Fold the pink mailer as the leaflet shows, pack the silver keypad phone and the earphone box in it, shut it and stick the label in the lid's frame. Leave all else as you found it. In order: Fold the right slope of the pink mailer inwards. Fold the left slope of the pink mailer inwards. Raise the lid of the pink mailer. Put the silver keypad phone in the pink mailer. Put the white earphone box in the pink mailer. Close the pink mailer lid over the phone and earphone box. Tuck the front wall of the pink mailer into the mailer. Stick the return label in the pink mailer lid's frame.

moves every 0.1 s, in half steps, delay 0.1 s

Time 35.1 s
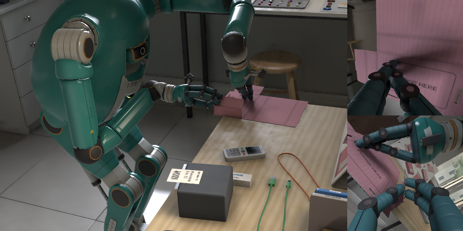C528 R526671587590499456479411459000t500491645i512507646m488505646e423695562 L550678599518594530462535414000t500478643i512477657m488476657e551611655

R502508500468500517500e509496487
R502508502468500517500
R504508500470500515500
R502506500472500513500
R502506500474500513500
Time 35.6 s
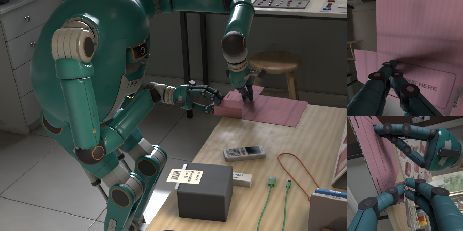C528 R526673588590499457494401488000t500492645i512507646m488505646e425694560 L550678599518594530462535414000t500478643i512477657m488476657e551611655

R502506498479500512500 L500510502
Ri500490496m500494497
hold
R500504498498500500500
hold
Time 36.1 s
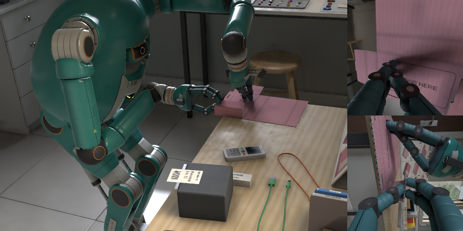C528 R527674588590500457501400503000t500492645i512508647m488505646e426694559 L550678599518594530462535414000t500478643i512477657m488476657e551611655

R500504498500500502500 L500508502
R502500498505500511500t500507497i500490496m500495498
R502498498510500519500m500496498
R502496498511502525500t500507497
R504496498509502529500i500492497e523504529
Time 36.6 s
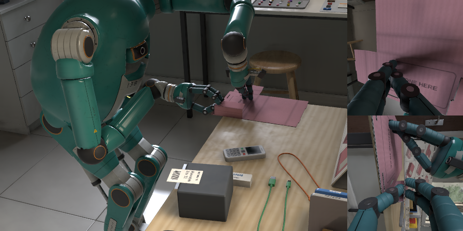C528 R527674587590509457510400500000t500491645i512507647m488506646e426694561 L550678599518594530462535414000t500478643i512477657m488476657e551611655

R506496499505502529500i500493497
R506498499501502530500m500496498
R504500498495504530500
R504500500491504529500
R504502500487504527500
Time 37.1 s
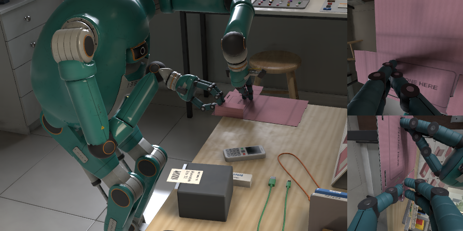C528 R527674587581536454539408498000t500490646i512506646m488506646e436695572 L550678599518594530462535414000t500478643i512477657m488476657e551611655

R504504500483504524500t500508496i500495498m500497499
R504504500479504524500
R504506500475504523500
R504506500476502520500
R502504498478502516500i500496499
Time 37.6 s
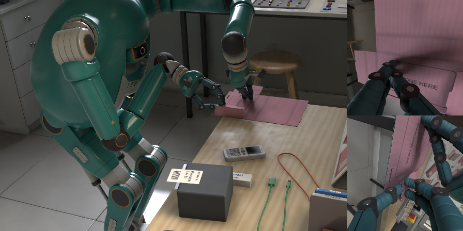C528 R528675587570544444559420512000t500489646i512506646m488506646e444693577 L550678599518594530462535414000t500478643i512477657m488476657e551611655

R502502498481502512500t500510496m500498500
R502502498485502508500e505498509
R502502498491500505500
hold
hold
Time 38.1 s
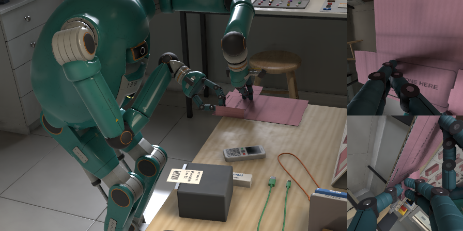C528 R528676587567541438565428522000t500489646i512506646m488506646e446692578 L550678599518594530462535414000t500478643i512477657m488476657e551611655

Rt500508496i500497499m500498499
Rt500503499i500499500m500499500
Rt500499500i500501500m500501500
Rt500498500i500502500m500503500
Ri500503500
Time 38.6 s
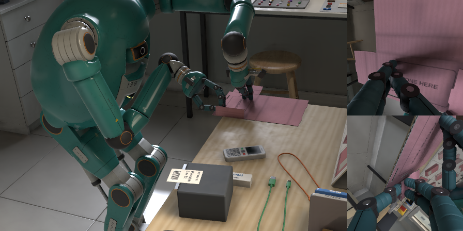C528 R528676587567541438565428523002t500487647i512507646m488506646e446692577 L550678599518594530462535414000t500478643i512477657m488476657e551611655

R500502500
hold
R498502502
R496502504
R491500505e489504513
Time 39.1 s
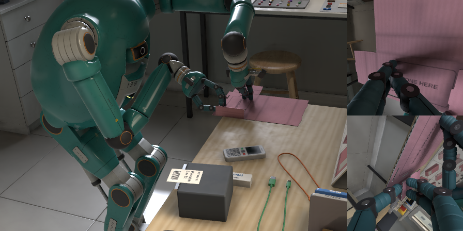C528 R528676587567541438565428522005t500486646i512510646m488508646e446692578 L550678599518594530462535414000t500478643i512477657m488476657e551611655

R487500507
R485500506e480504520
R485500506
R485500506e482502514
R487500507i500498500
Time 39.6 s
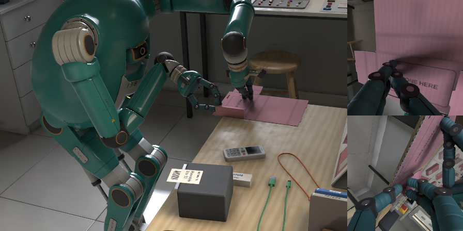C528 R524676589567541438565428522006t500486646i512510646m488508646e441694581 L550678599518594530462535414000t500478643i512477657m488476657e552612655

hold
Rt500501499i500501500m500502500
Ri500501500
Rt500501499
R500500500t500497500i500505500m500505500
R498498498505500494500t500495500i500507500m500507500
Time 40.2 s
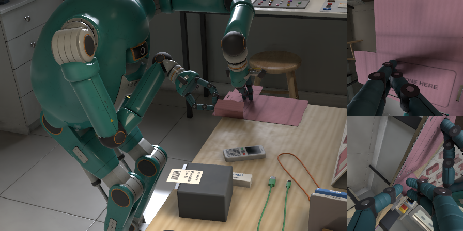C528 R522676589567541438565428522005t500487645i512510646m488510646e440694582 L550678599518594530462535414000t500478643i512477657m488476657e552611655

R494498495509498489500t500495500
R493496493514494481500
R493494491519494474500
R493494491521494472500
R493494491521492472500
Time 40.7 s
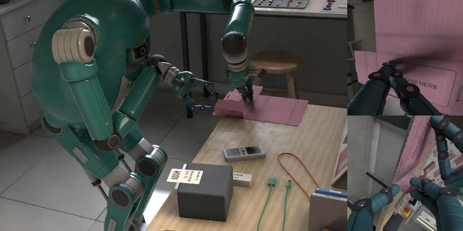C528 R521675588574538444554417516017t500482645i512516646m488517646e434695578 L550678599518594530462535414000t500478643i512477657m488476657e552612655

R493494491521492472500
R493494491521494472500
R493494493521494472500
R493492493523494472500
R495490491525496475500
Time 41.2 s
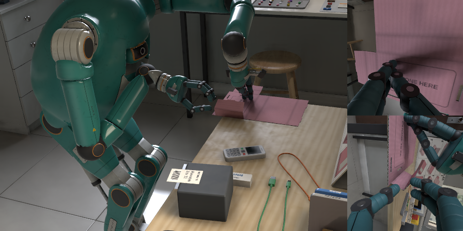C528 R519672586586527456530404500017t500482645i512517646m488517646e423696567 L550678599518594530462535414000t500478643i512477657m488476657e552611655

R497490492525500477500
R501490494528504479500
R503490494530506483500
R502486496530506483500
R502484496530506483500
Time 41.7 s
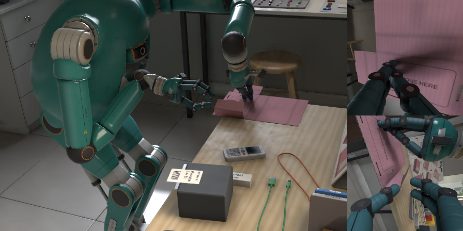C528 R519669584590519461509404474017t500482645i512517646m488517646e417695564 L550678599518594530462535414000t500478643i512477657m488476657e552612655

R504484496530506483500
R504486496530506483500
R502486496530506483500
R503484494530508483500
R507486495532508487500
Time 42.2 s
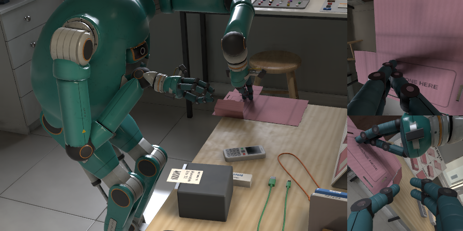C528 R519665583591515460490417445017t500482645i512517646m488517646e415695570 L550678599518594530462535414000t500478643i512477657m488476657e552612655

R511490493533508491500
R515494492532510499500
R519498490532510505500
R521498490533510508500
R523498488533510508500
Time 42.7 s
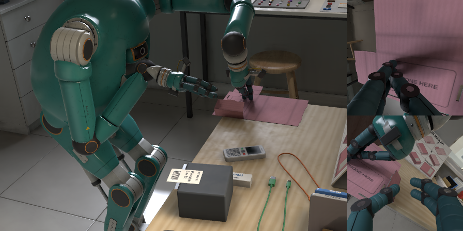C528 R523663581587526458482439423017t500482645i512517646m488517646e422696581 L550678599518594530462535414000t500478643i512477657m488476657e552612655

R523500488531510509500
R523500490531510509500
R523500490533512510500
R523500488533512510500e562486525
R521500490529508509500e560488502
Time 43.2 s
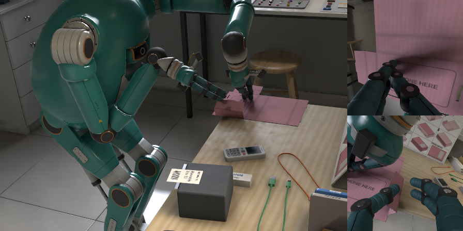C528 R529663578581544461478461411017t500482645i512517646m488517646e433693592 L550678599518594530462535414000t500478643i512477657m488476657e552612655

R517500492525508507500
R513500493519506506500e534490506
R509500495512504503500
R505500494506502503500e515498494
hold
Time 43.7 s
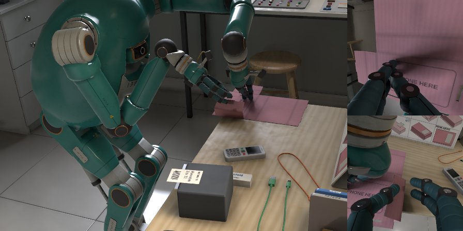C528 R533663576575556466473479406017t500482645i512517646m488517646e445690594 L550678599518594530462535414000t500478643i512477657m488476657e551611655

hold
L500510502
R502502500
R502506500 L500508502
R502512502
R502516502
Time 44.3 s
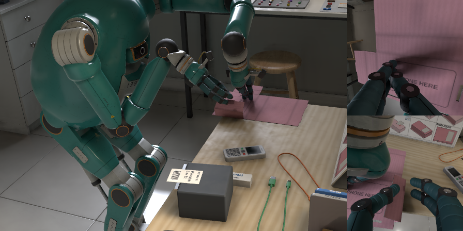C528 R533664576575557467473480406017t500482645i512517646m488517646e445691593 L550678599518594530462535414000t500478643i512477657m488476657e551611655

R504516502
R504516504
R504516504
R504516504
R504516504
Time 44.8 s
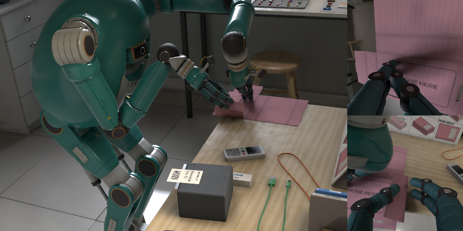C528 R534668577575557467473480406017t500482645i512517646m488517646e442692592 L550678599518594530462535414000t500478643i512477657m488476657e551611655

R504516504
R503516506
R503516506
R503514506
R502512504
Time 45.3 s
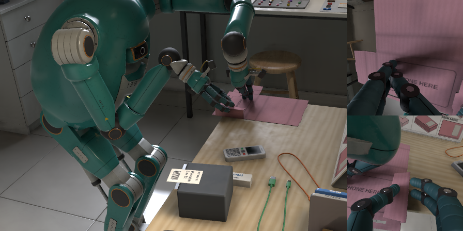C528 R535672579575557467473480406017t500482645i512517646m488517646e439692592 L550678599518594530462535414000t500478643i512477657m488476657e551611655

R502512504
R502510504
R504508502
hold
R500502500
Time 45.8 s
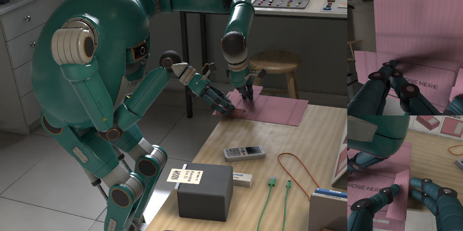C528 R535675580575557467474480406017t500482645i512517646m488517646e437693592 L550678599518594530462535414000t500478643i512477657m488476657e551611655

hold
hold
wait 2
R502504500t500500501
R500506498
R500506498
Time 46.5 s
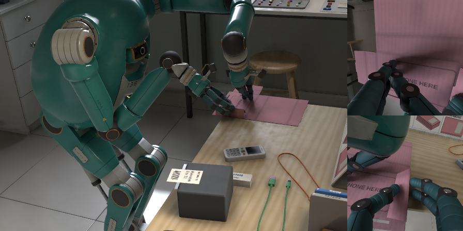C528 R535675580575557467473480406017t500482645i512517646m488517646e437693592 L550678599518594530462535414000t500478643i512477657m488476657e551611655

R500506498
R500506500
R500506500
R500506500t500500499
R500506500
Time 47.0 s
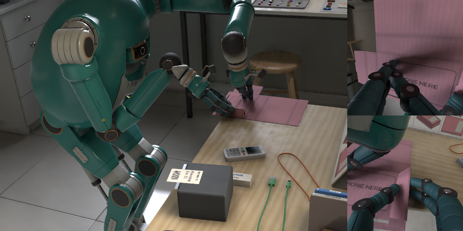C528 R535676580575557467473480406018t500482646i512517646m488517646e436693592 L550678599518594530462535414000t500478643i512477657m488476657e551611655

hold
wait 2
R500504498t500501500i500499500
Rt500505498i500496499m500497499
Rt500508497i500494498m500495498
hold
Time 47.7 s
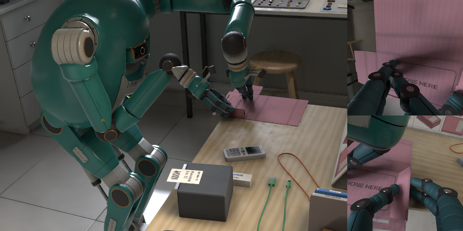C528 R535677580575557467473480406018t500482645i512517647m488517646e436693591 L550678599518594530462535414000t500478643i512477657m488476657e551611655

Rt500506498
Ri500494498m500498500
R500502498
R498502496
hold
hold
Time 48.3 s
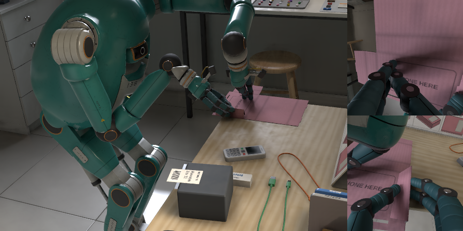C528 R535677579575557467473480406014t500483645i512517646m488513645e436693591 L550678599518594530462535414000t500478643i512477657m488476657e551611655

R500502498
hold
hold
hold
Rt500509497i500491497m500497499
R500504498m500496499
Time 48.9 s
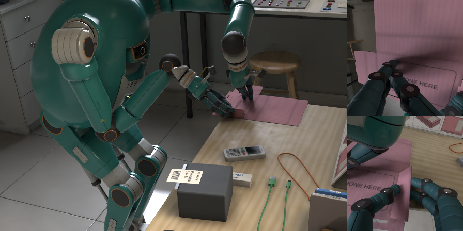C528 R535677579575557467473480406014t500483645i512517646m488513645e435693591 L550678599518594530462535414000t500478643i512477657m488476657e551611655

Rt500510497i500490497
hold
R500502498i500490497m500496498
Rt500507498m500496499
Rt500506498i500491497m500497499
Rt500505498i500493498m500499500
Rt500504499i500495499
Rt500503499m500501500
Ri500496499
Rt500502499m500501500
Rt500501500
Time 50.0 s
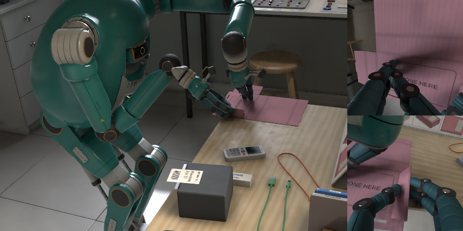C528 R535677579575557467473480406011t500485645i512515647m488512645e435693591 L550678599518594530462535414000t500478643i512477657m488476657e551611655

L500498502
Rt500502499 L500486504
Rt500503499 L499470512493500505500
L495458524487498509500
Ri500495498 L490460533483498510500
Rm500499500 L488464537481500512500
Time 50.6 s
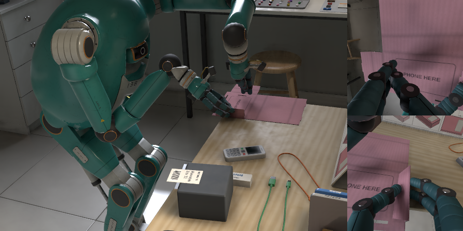C528 R535677579575557467473480406011t500485645i512515647m488512645e435693591 L549672602514596525461529412000t500478643i512477657m488476657e553608661

Rt500503499i500494498 L488466539479500512500
L490470539481500512500
L490472535483500512500
L493476529485500510500
L495484524489500509500
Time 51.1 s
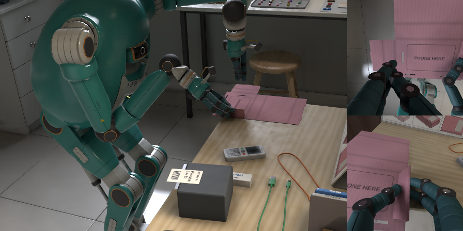C528 R535677579575557467473480406011t500485645i512515646m488512645e435693591 L546663612504600506459507409000t500478643i512477657m488476657e556605682

L496490516491498507500
L497494508
hold
hold
hold
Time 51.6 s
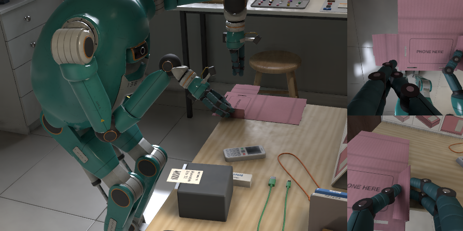C528 R535677579575557467473480406011t500485645i512515646m488512645e435693591 L545660616499600499460499408000t500478643i512477657m488476657e556605690

Lt500490494i500509499m500506500
Lt500515507i500493500m500491500
Lt500548514i500475498m500472497
Lt500579508i500455491m500459491
Lt500583495i500462492m500458489
Lt500556489i500472491m500471490
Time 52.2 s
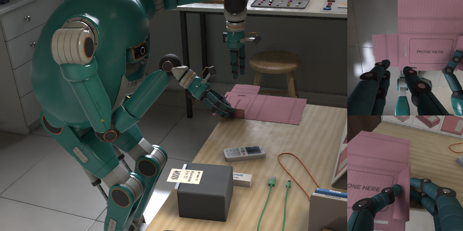C528 R535677579575557467473480406011t500485645i512515646m488512645e435693591 L545660616499600500460499408046t500519656i512456656m488456657e556605690

Li500485494m500484493
hold
hold
L498502502500498504500t500492500i500507500m500507500
L493502505501494510500t500487500i500512500m500512500
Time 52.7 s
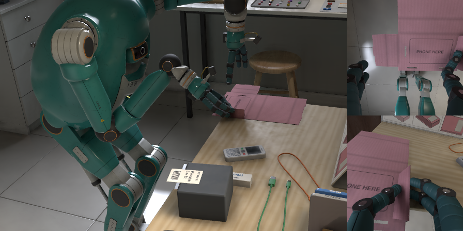C528 R535677579575557467473480406011t500485645i512515646m488512645e435693591 L544660616499600500460499408126t500574646i512427647m488427647e556605690

L489504509500488516500t500488500i500511500m500511500
Rt500502500 L487504513500484520500t500491499i500510499m500510499
L487506513502484520500t500494500i500511500m500511500
L487508513502484520500t500495500i500511500m500511500
Ri500496499 L487508513500482522500t500495500i500512500m500512500
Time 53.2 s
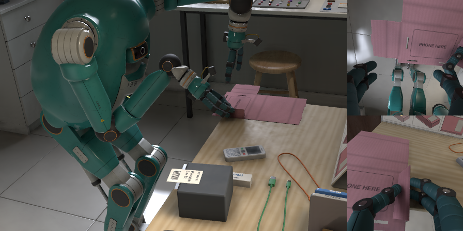C528 R535677579575557467473480406011t500485645i512515646m488512645e435693591 L541662619482598499473494404095t500558646i512446647m488445647e555608694

Rt500501500m500501501 L486506515500482522500t500494500i500511500m500512500
L484506514502484522500t500492500i500511500m500512500
Ri500497499m500501500 L485506512502484522500t500492500i500512500m500512500
Rt500499500m500501500 L487506511500484520500t500491500i500512500m500512500
Ri500498499 L487506513500484520500t500491500i500512500m500512500
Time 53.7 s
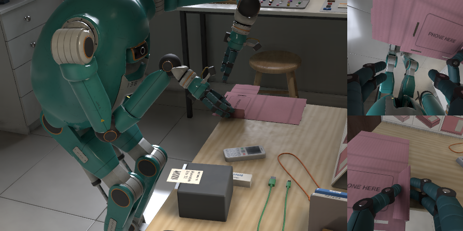C528 R535677579575557467473480406012t500485645i512516647m488513646e435693591 L536663622464593496489491401071t500549646i512461647m488461647e554611699

Rm500502500 L486508515502484522500t500491500i500512500m500512500
Rt500501500i500497499m500501500 L486508515502484522500t500489500i500513500m500512500
Rt500504499i500495498m500498499 L486508515500484518500t500488500i500506500m500506500
Rt500506498i500494498m500496499 L489506513500486516500t500488500i500506500m500506500
L491504509500492514500t500487500
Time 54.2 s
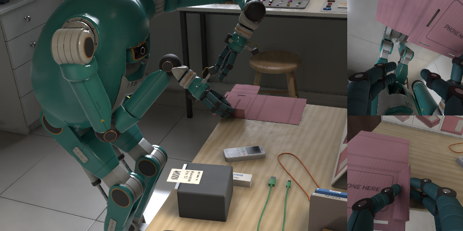C528 R535677579575557467473480406013t500484645i512516646m488514646e435693591 L532665626448585489506491401039t500534646i512478647m488478647e553614706

L495502506501494508500t500497499i500504499m500504499
Rt500504499m500499500 L498500504500496504500t500488496i500511497m500511497
Rt500503499 L498500502t500497499i500502499m500502499
Lt500489497i500507498m500506498
Rt500502500i500496499m500500499 Lt500501502i500495502m500495502
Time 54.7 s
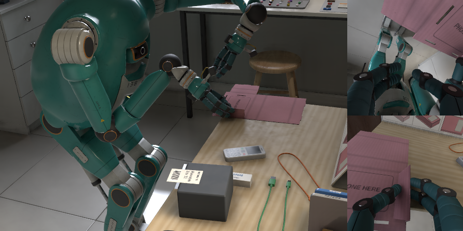C528 R535677579575557467473480406011t500485645i512515646m488512646e435693591 L531665627443581486512491401016t500519644i512486645m488486645e552615709

Rm500501500 Lt500499500i500500501m500500501
Rt500501500 L498502500502500502500t500503502i500495501m500495501
L494502501501496506500
Ri500497499 L489504505501490512500
L483506508502484520500
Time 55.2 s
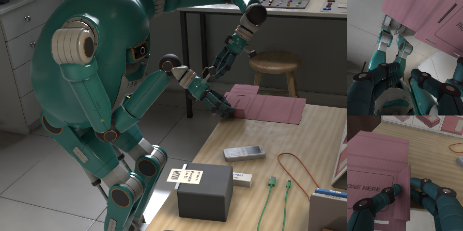C528 R535677579575557467473480406012t500485645i512516647m488513645e435693591 L530665627441580486514492401019t500519645i512483646m488482646e552616709

Rt500501500m500501501 L479508508505478527500
L477508510507472533500
L475506511508468539500e482532536
Rt500500499i500498499 L477504512509466543500
L481502512511462545500e473534545
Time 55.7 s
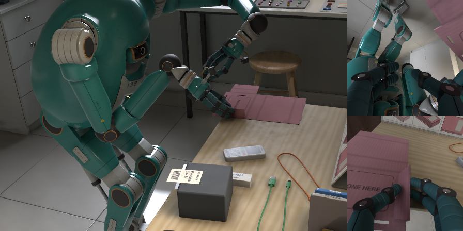C528 R535677579575557467474480406013t500485645i512516647m488514646e435693591 L523667629426562474536504407021t500520645i512482646m488481646e548621717

Rm500501500 L485500512513458550500
Rt500502500i500496499m500499499 L490500515516454554500e462528552
Rt500505499i500494499m500497499 L498500516518454554500
Rt500508498i500492498m500494498 L506502517518454556500e458520550
Rm500496498 L514502518520454556500
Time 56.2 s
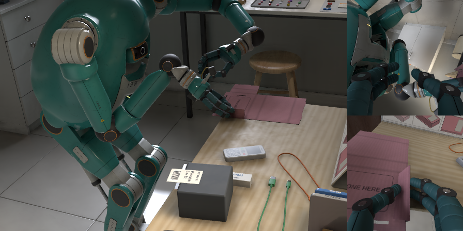C528 R535677579575557467473480406012t500485645i512516646m488513646e435693591 L520666633420529448560540431021t500520645i512482646m488481646e539628730

Rt500505498i500493497m500498499 L520506520520456554500e459510548
Rt500503499i500495498m500499500 L524510523520456554500
Rt500501500i500496499m500500501 L527512525521458552500e459502542
L529514525519462548500
Rt500501500i500497499m500501500 L529520527519466546500e467494531
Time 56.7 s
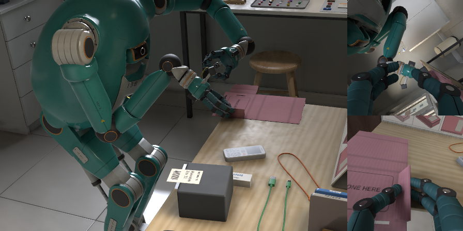C528 R535677579575557467473480406011t500485645i512516647m488512646e436694591 L526667638440505420550581468021t500520645i512482646m488481646e528630742

Rt500501500 L527518527516470540500
Rt500500499 L525518527514472536500e473492523
Rt500499500i500498499m500501500 L522518524513476530500
L516514520510482523500
Rt500502500i500496499m500499500 L511510513506488517500
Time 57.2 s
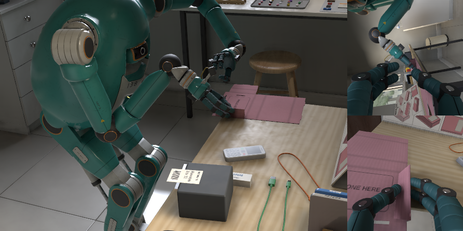C528 R535677579575557467474480406013t500485645i512516647m488513646e435693591 L534672645465500406521597492021t500520645i512482646m488481646e520628749

Rt500505499i500494498m500497499 L507508509503492510500
hold
Rt500503499i500495499m500499500
Rt500502499i500496499
Rt500501500m500501500
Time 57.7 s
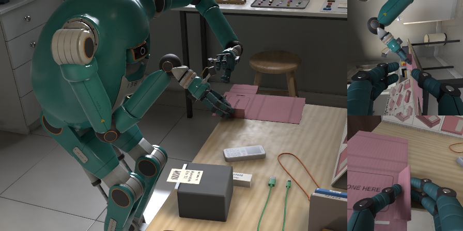C528 R535677579575557467473480406011t500485645i512516647m488512646e436693591 L536674647471500404513599496021t500520645i512482646m488481646e519627751

Ri500497499
Rt500501500i500499500
Rt500500499i500501500
Rt500498500i500502500m500501500
Rt500497500i500503500m500503500
Rt500496500i500504500m500504500
Rt500492500i500506499m500509500
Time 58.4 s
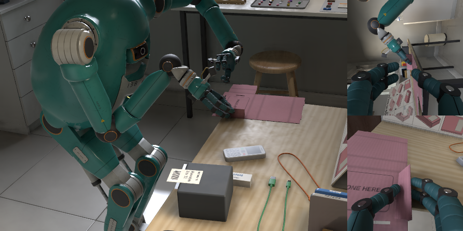C528 R535677579575557467474480406018t500482645i512519647m488515646e435693591 L536674647471500404513599496021t500520645i512482646m488481646e519627751

hold
Ri500503500m500506501
hold
Rt500498500
R500496500
R500490500
